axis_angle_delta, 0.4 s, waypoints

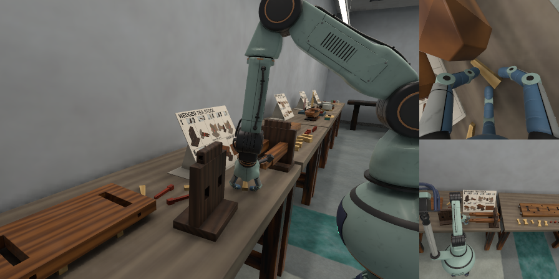R 392 -86 21, 22 -53 -82, -32 75 -58, 39, tips 0 -28 147, 24 13 146, -24 13 146. Base. Camera 82 691 399, 51 -83 -25, -85 -53 4

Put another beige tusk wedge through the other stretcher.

position: 0.0 0.0 -0.1; rotation: -0.39 0.76 0.52 0.1; gripper: 1.5; thumb: 0.0 1.3 0.0; index: -1.1 -0.6 0.0; middle: 1.0 -0.5 0.1
base: 0.0 0.0 0.0
